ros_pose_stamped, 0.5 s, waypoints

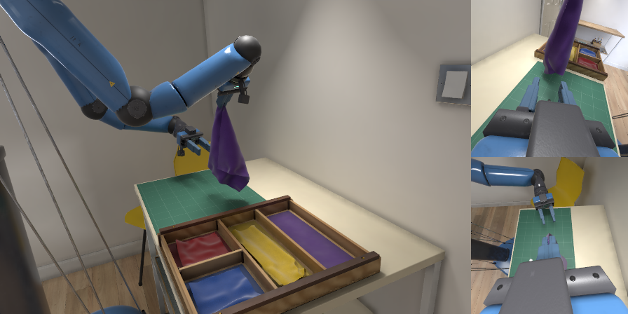R 566 -69 1144, -8 74 -67, 99 14 4, 2. L 542 97 951, 25 -92 -31, -96 -26 0, 40. Base. Camera 195 -1021 1286, 37 88 -31, 91 -41 -7
right_pose: {position: {x: 0.5660, y: -0.0689, z: 1.1442}, orientation: {x: -0.592, y: -0.695, z: -0.281, w: 0.296}}
right_gripper: {position: 0.0022}
left_pose: {position: {x: 0.5425, y: 0.0969, z: 0.9509}, orientation: {x: 0.643, y: -0.489, z: 0.467, w: 0.359}}
left_gripper: {position: 0.0404}
base: {forward: 0.0000, left: 0.0000, turn_left: 0.000}

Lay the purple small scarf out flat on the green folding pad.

right_pose: {position: {x: 0.5658, y: -0.0691, z: 1.1443}, orientation: {x: -0.514, y: -0.755, z: -0.308, w: 0.265}}
right_gripper: {position: 0.0048}
